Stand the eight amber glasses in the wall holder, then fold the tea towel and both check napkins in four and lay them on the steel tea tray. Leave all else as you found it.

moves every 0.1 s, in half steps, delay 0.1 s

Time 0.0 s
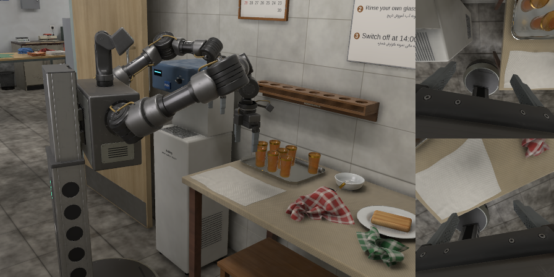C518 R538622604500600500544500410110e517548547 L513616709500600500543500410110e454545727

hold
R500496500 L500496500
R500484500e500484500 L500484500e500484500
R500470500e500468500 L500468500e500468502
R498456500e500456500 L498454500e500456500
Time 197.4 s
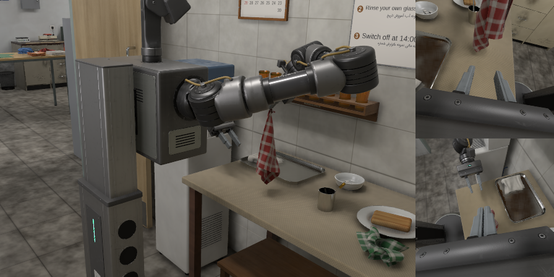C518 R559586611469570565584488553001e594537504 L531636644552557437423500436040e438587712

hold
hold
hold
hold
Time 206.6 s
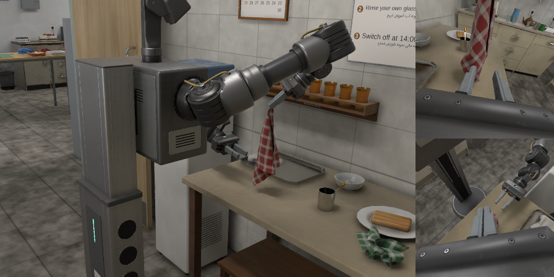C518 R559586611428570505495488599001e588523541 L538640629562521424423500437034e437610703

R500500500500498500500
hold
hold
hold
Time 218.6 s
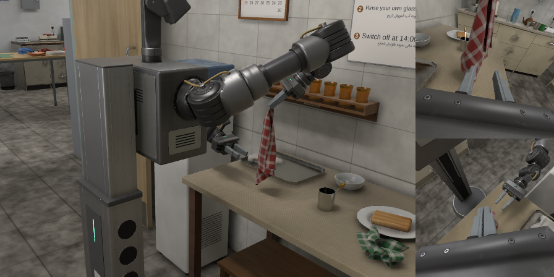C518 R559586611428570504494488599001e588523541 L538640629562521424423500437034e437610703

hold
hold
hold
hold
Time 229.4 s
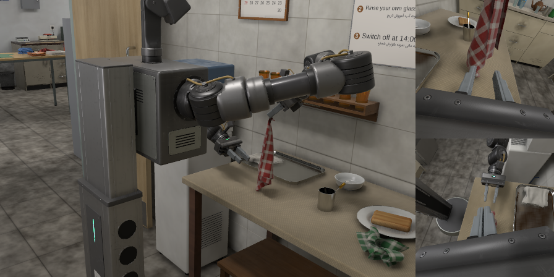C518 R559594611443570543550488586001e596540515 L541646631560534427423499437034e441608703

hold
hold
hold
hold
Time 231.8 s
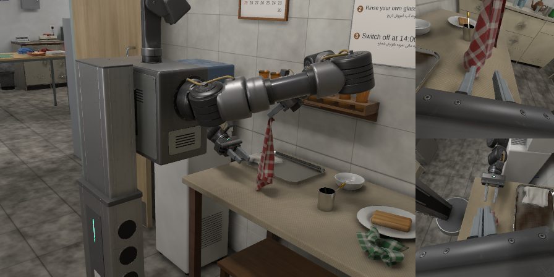C518 R559594611443570543550488586001e596540515 L541646631560534427423499437034e441608703

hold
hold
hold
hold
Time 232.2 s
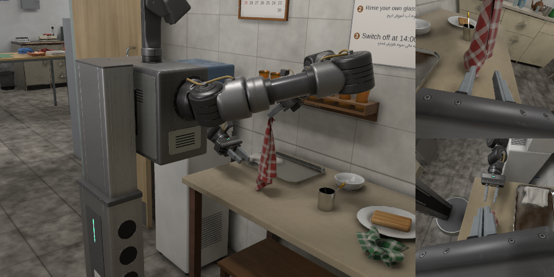C518 R559594611443570543550488586001e596540515 L541646631560534427423499437034e441608703

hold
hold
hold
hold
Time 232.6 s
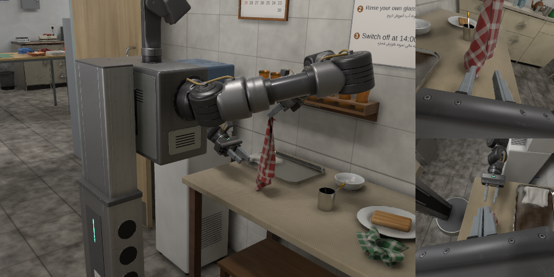C518 R559594611443570543550488586001e596540515 L541646631560534427423499437034e441608703

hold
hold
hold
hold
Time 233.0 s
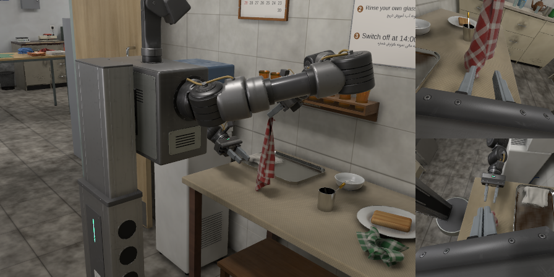C518 R559594611443570543550488586001e596540515 L541646631560534427423499437034e441608703

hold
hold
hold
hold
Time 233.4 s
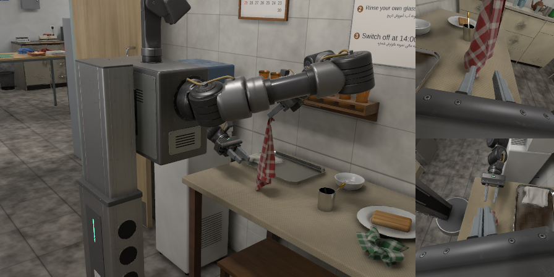C518 R559594611443570543550488586001e596540515 L541646631560534427423499437034e441608703

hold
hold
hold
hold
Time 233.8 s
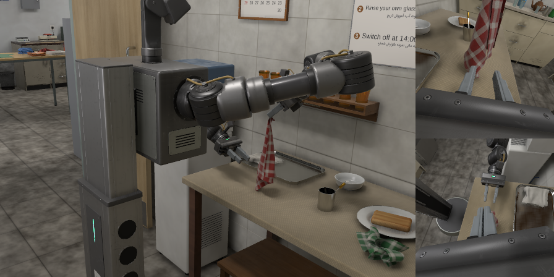C518 R559594611443570543550488586001e596540515 L541646631560534427423499437034e441608703

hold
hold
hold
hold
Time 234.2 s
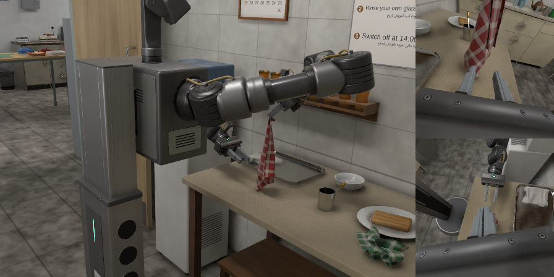C518 R559594611443570543550488586001e596540515 L541646631560534427423499437034e441608703

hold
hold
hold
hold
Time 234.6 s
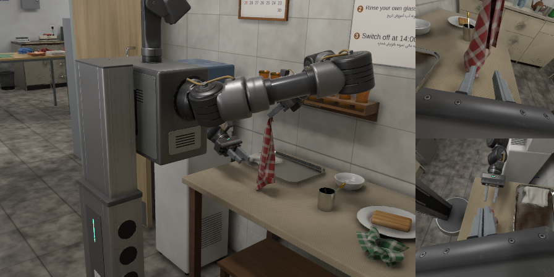C518 R559594611443570543550488586001e596540515 L541646631560534427423499437034e441608703

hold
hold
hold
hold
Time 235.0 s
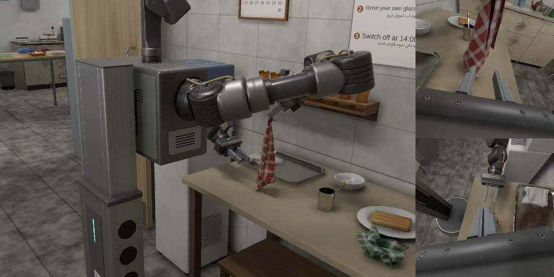C518 R559594611443570543550488586001e596540515 L541646631560534427423499437034e441608703

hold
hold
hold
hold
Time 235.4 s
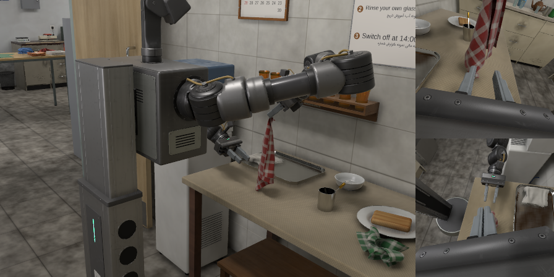C518 R559594611443570543550488586001e596540515 L541646631560534427423499437034e441608703

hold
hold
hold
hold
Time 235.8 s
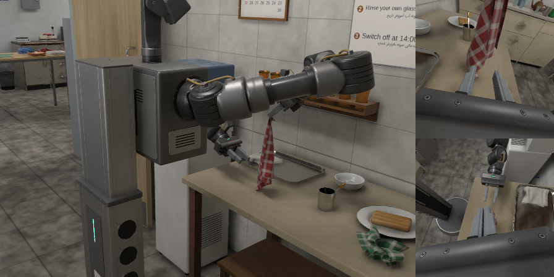C518 R559594611443570543550488586001e596540515 L541646631560534427423499437034e441608703

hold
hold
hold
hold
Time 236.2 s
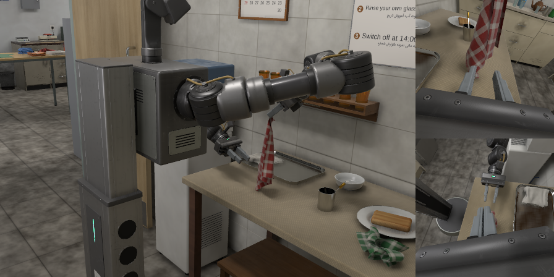C518 R559594611443570543550488586001e596540515 L541646631560534427423499437034e441608703

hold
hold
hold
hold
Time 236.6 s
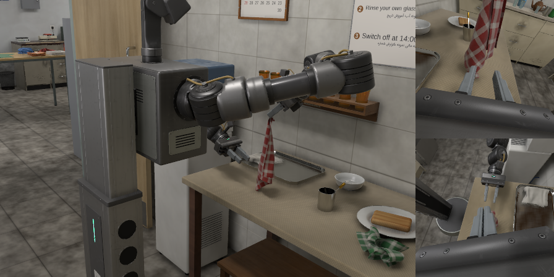C518 R559594611443570543550488586001e596540515 L541646631560534427423499437034e441608703

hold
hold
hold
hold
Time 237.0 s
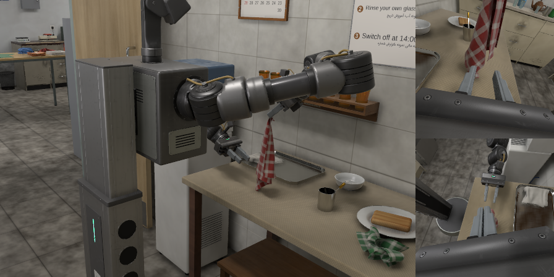C518 R559594611443570543550488586001e596540515 L541646631560534427423499437034e441608703

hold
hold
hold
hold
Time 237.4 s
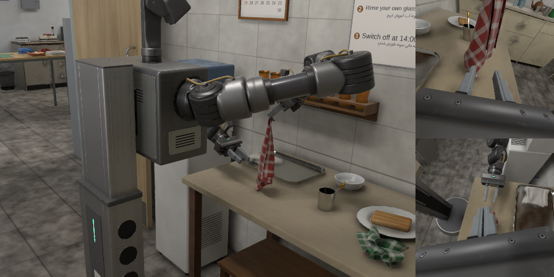C518 R559594611443570543550488586001e596540515 L541646631560534427423499437034e441608703

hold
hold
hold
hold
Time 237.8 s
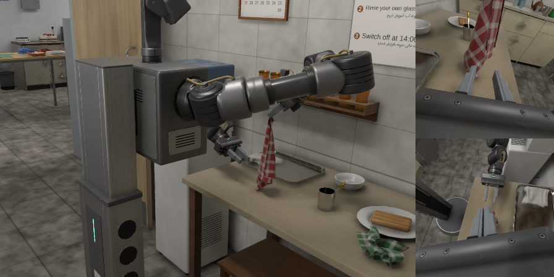C518 R559594611443570543550488586001e596540515 L541646631560534427423499437034e441608703

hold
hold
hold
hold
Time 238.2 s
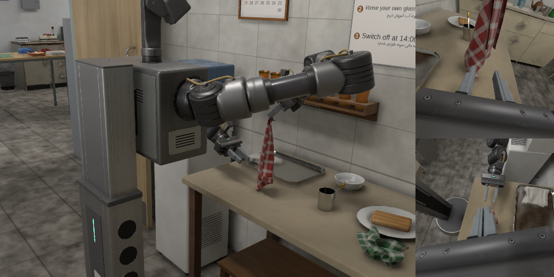C518 R559594611443570543550488586001e596540515 L541646631560534427423499437034e441608703

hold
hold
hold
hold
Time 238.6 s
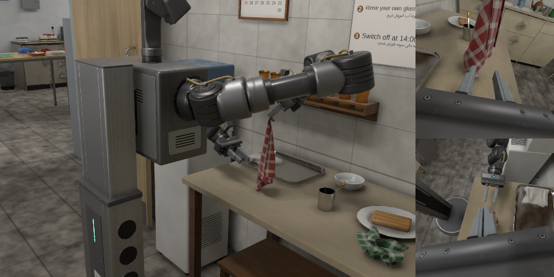C518 R559594611443570543550488586001e596540515 L541646631560534427423499437034e441608703

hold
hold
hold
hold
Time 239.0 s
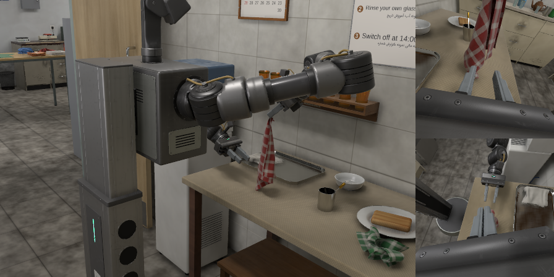C518 R559594611443570543550488586001e596540515 L541646631560534427423499437034e441608703

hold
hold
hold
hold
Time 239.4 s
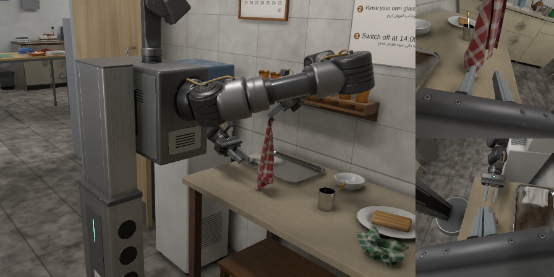C518 R559594611443570543550488586001e596540515 L541646631560534427423499437034e441608703

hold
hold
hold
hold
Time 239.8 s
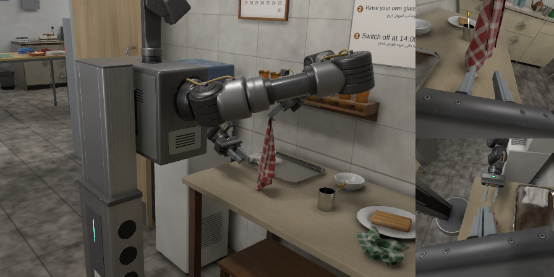C518 R559594611443570543550488586001e596540515 L541646631560534427423499437034e441608703

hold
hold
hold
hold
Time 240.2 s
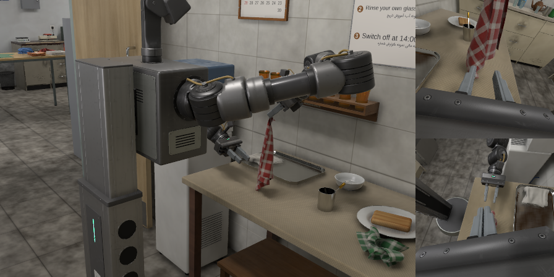C518 R559594611443570543550488586001e596540515 L541646631560534427423499437034e441608703

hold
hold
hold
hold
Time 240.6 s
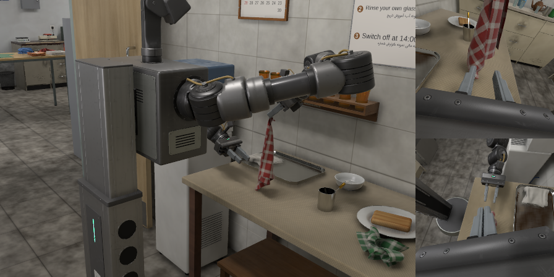C518 R559594611443570543550488586001e596540515 L541646631560534427423499437034e441608703

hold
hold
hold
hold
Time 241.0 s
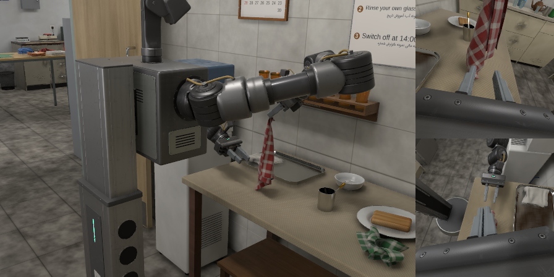C518 R559594611443570543550488586001e596540515 L541646631560534427423499437034e441608703

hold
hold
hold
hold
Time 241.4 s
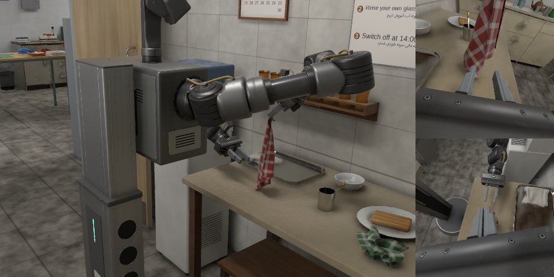C518 R559594611443570543550488586001e596540515 L541646631560534427423499437034e441608703

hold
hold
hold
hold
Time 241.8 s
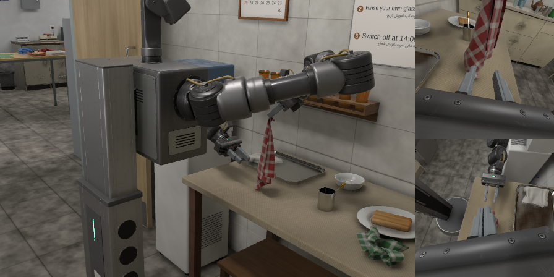C518 R559594611443570543550488586001e596540515 L541646631560534427423499437034e441608703

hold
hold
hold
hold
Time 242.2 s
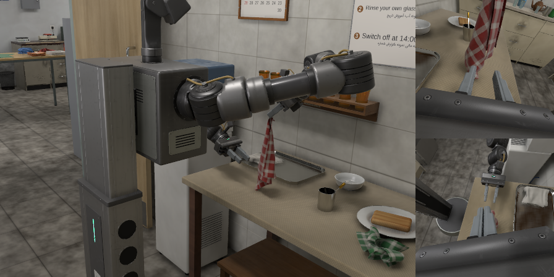C518 R559594611443570543550488586001e596540515 L541646631560534427423499437034e441608703

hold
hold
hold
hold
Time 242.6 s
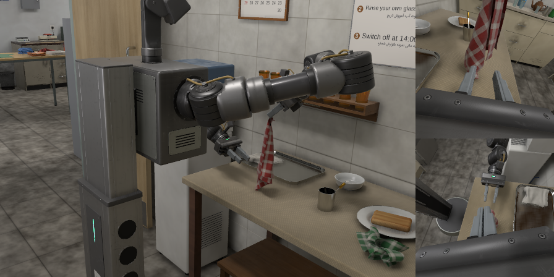C518 R559594611443570543550488586001e596540515 L541646631560534427423499437034e441608703

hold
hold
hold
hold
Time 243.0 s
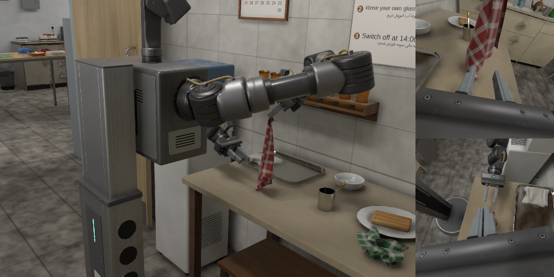C518 R559594611443570543550488586001e596540515 L541646631560534427423499437034e441608703

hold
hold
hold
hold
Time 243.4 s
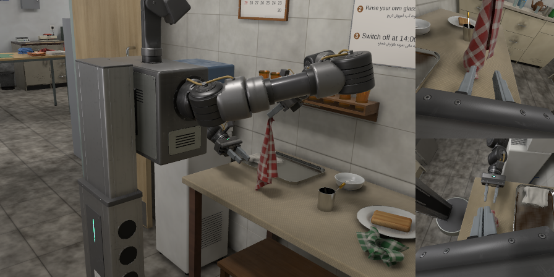C518 R559594611443570543550488586001e596540515 L541646631560534427423499437034e441608703

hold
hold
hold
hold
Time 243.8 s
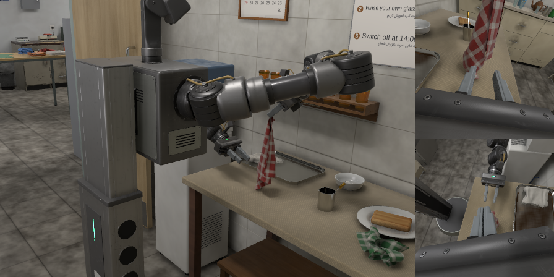C518 R559594611443570543550488586001e596540515 L541646631560534427423499437034e441608703

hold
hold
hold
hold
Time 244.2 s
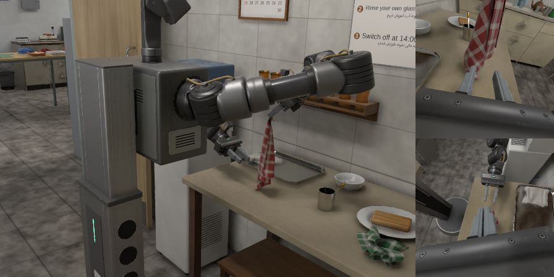C518 R559594611443570543550488586001e596540515 L541646631560534427423499437034e441608703

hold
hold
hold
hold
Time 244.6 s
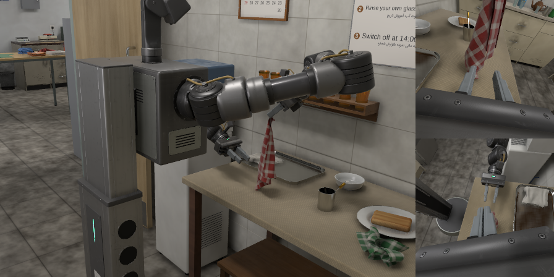C518 R559594611443570543550488586001e596540515 L541646631560534427423499437034e441608703

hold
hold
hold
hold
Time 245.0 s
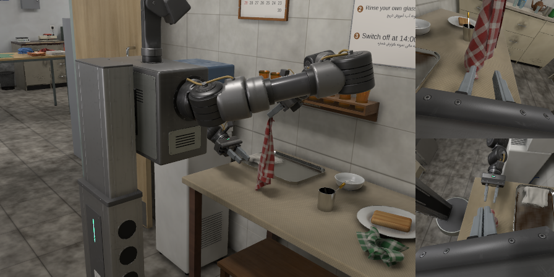C518 R559594611443570543550488586001e596540515 L541646631560534427423499437034e441608703

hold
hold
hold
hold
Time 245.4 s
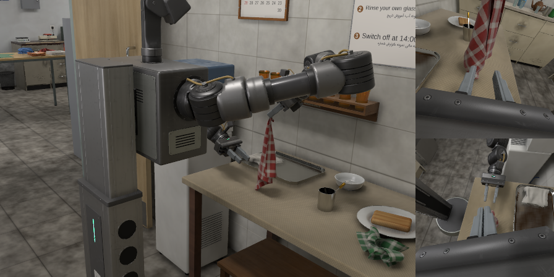C518 R559594611443570543550488586001e596540515 L541646631560534427423499437034e441608703

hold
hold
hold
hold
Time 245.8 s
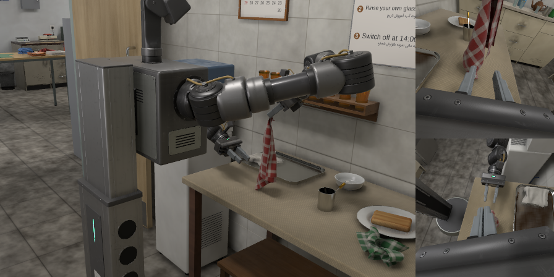C518 R559594611443570543550488586001e596540515 L541646631560534427423499437034e441608703

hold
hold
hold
R502500500500502500500 L500500500500498500500
